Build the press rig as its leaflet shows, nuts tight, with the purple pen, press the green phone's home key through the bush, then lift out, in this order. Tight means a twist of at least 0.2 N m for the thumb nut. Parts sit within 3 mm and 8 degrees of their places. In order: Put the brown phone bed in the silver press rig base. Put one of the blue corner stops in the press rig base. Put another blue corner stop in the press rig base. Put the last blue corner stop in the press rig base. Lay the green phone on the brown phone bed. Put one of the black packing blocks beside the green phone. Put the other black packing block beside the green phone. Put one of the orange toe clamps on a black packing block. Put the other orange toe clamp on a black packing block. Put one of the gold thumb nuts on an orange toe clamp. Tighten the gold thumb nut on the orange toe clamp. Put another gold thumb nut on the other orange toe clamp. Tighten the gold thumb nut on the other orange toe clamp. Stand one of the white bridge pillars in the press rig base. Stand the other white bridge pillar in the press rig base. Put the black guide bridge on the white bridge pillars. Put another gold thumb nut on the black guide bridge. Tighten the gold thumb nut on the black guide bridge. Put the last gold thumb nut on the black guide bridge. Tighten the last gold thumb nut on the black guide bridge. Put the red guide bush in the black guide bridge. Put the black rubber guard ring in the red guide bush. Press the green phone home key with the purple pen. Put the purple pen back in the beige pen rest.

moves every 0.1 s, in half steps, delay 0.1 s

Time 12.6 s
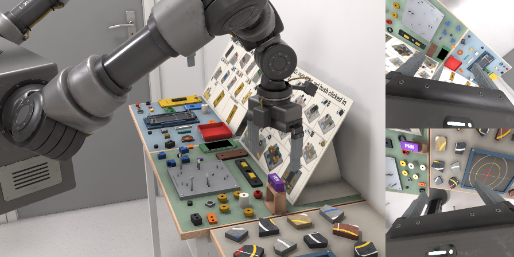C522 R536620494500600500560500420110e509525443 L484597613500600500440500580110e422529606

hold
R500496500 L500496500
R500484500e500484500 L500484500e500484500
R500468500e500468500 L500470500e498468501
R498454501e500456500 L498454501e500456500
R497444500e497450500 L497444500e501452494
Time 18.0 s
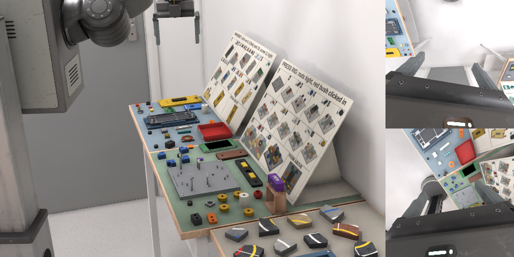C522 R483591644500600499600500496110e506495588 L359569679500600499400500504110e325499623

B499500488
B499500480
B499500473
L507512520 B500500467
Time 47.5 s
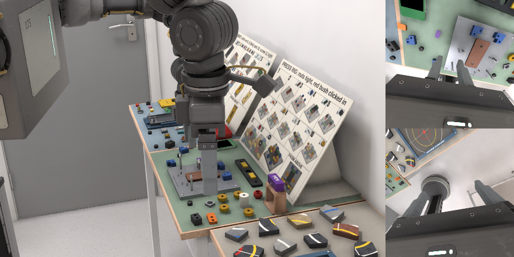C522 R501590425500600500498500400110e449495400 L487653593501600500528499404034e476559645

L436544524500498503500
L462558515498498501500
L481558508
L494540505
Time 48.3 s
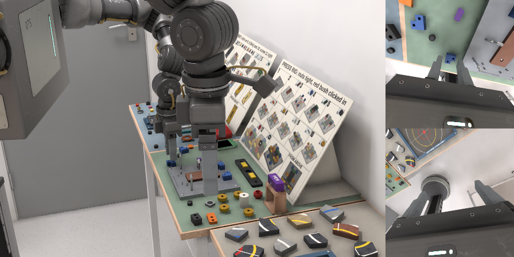C522 R501590425500600500498500400110e449495400 L475666597500600500529500404034e469569652

L502514499
L503528498
L503532498
L502526499
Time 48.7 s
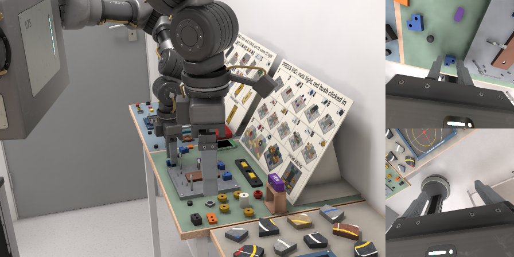C522 R501590425500600500498500400110e449495400 L475669597500600500529500404034e469571651

hold
L498506501
hold
L500500500500500500466
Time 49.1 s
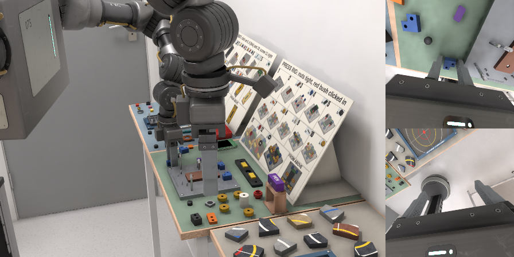C522 R501590425500600500498500400110e449495400 L476672597500600500529499404034e468573651

hold
hold
hold
hold
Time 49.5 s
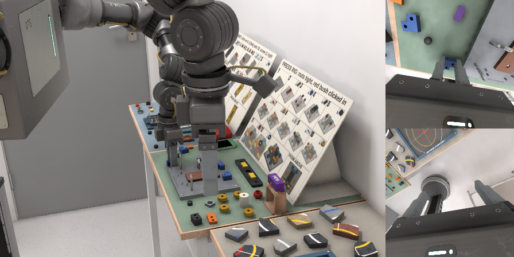C522 R501590425500600500498500400110e449495400 L476672597500600500529499404023e468573651

hold
L500486500
L499464498500498500500
L500440497500490500500e511454502
L501424492501480502500e518444497
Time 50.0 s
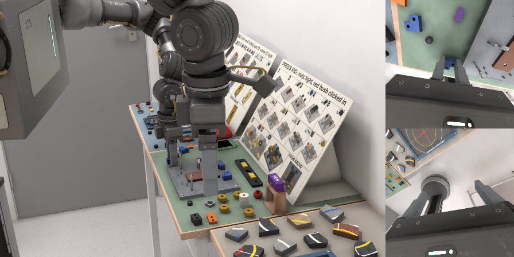C522 R501590425500600500498500400110e449495400 L476669597501600499530499405023e469571651

L503432488501470502500
L504460482501462502500
L503486480500460500500
L505496479500460500500
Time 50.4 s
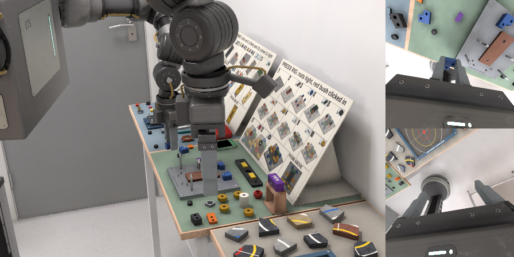C522 R501590425500600500498500400110e449495400 L476656594500600500551500414023e472563649

L506496481500460500500
L506496481500458500500e520488476
L506498481500460500500e522476476
L505498479500460500500
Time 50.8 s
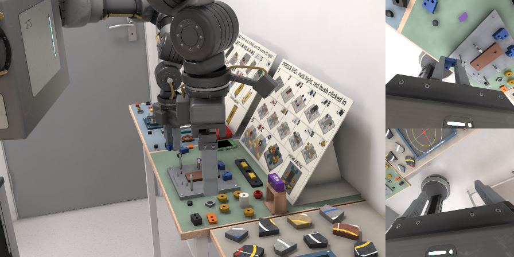C522 R501590425500600500498500400110e449495400 L477655591500600500570500429023e475562646

L503496480500460500500
L503496480500460500500
L504496482500460500500
L504496482500460500500
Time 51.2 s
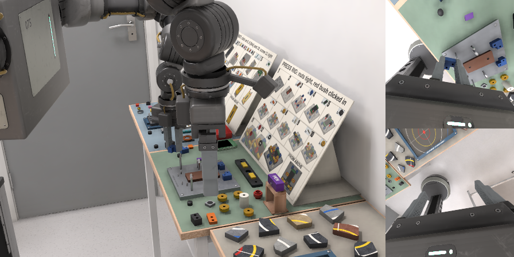C522 R501590425500600500498500400110e449495400 L478655587500600500588500452023e478560642

L505496479500458500500
L505496479500458500500
L505496479500460500500
L504494482500460500500
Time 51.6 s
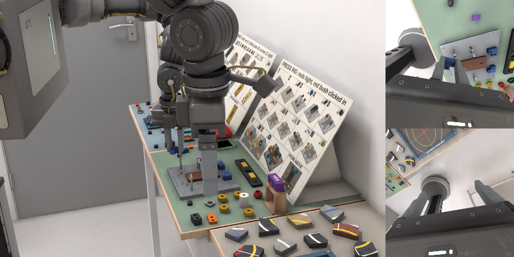C522 R501590425500600500498500400110e449495400 L479654582500600500598500483023e481561637

L504496482500460500500
L504500482500460500500e512496479
L504516482500462500500e514498478
L507538485500468500500e509516479
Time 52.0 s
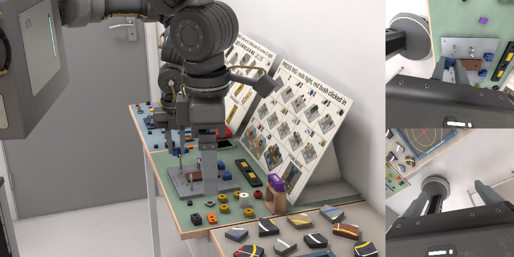C522 R501590425500600500498500400110e449495400 L480654579500600500599500510023e484560633

L505552489500478500500
L502552496500488500500
L500540500
L500520500
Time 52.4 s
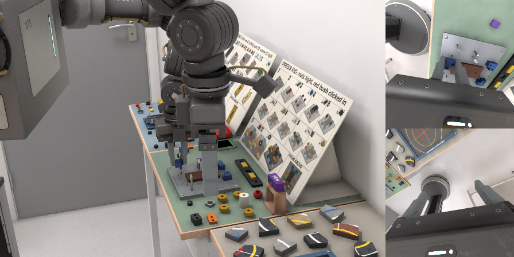C522 R501590425500600500498500400110e449495400 L481662577500600501597500524023e484566631

hold
hold
hold
hold
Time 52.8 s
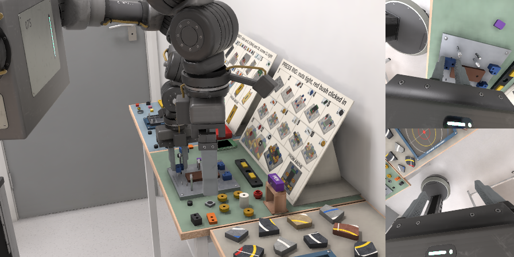C522 R501590425500600500498500400110e449495400 L481665577500600500597500524023e484568630

L498502501
L496504501
L496508501
L497510500
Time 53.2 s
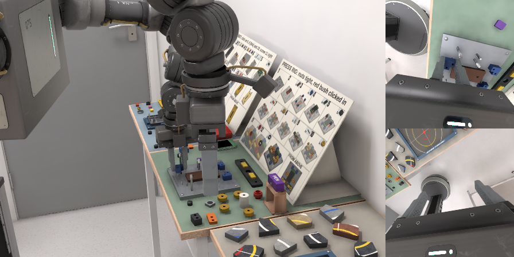C522 R501590425500600500498500400110e449495400 L481666577500600501597500524023e484568630

L500512500
L500512500
L500512500
L500510500
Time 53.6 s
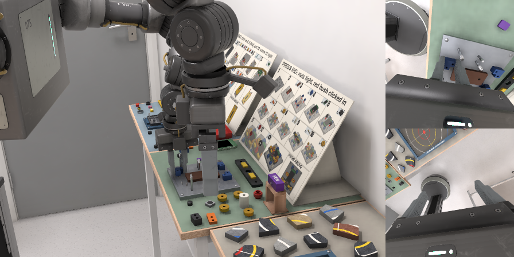C522 R501590425500600500498500400110e449495400 L481668577500600501597500524023e483570630

hold
hold
hold
L500502500498500501515
L500502500498500501505
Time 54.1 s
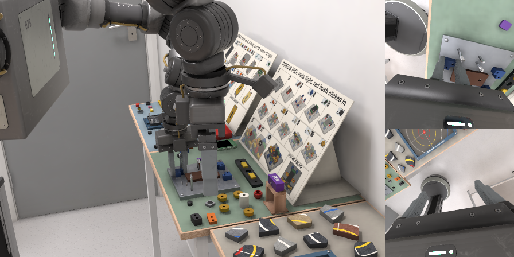C522 R501590425500600500498500400110e449495400 L481669577500600500597500524023e483571630

hold
hold
hold
hold
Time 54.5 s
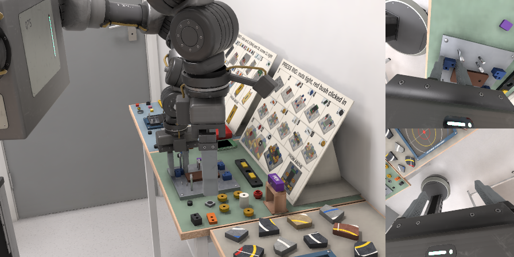C522 R501590425500600500498500400110e449495400 L481669577500600500597500524028e483571631

L498494501500500500504
L499478506
L500462520500498500500
L501458546500494500500
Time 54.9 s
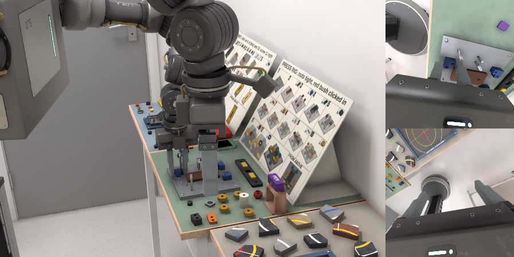C522 R501590425500600500498500400110e449495400 L481665578500600500597500525028e483568633

L502466575500490500500
L506482594500488500500e451470582
L509496602500488500500
L512506602500488500500
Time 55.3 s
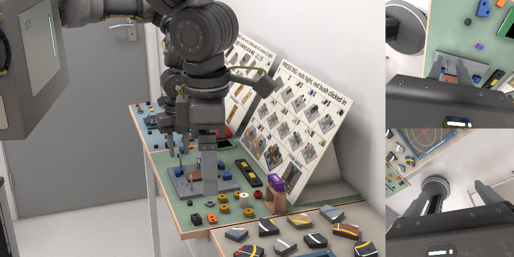C522 R501590425500600500498500400110e449495400 L482661596500600500595500532032e473562648

L510512599500488500500
L508514593500488500500
L507516579502490499500
L508518559502492499500
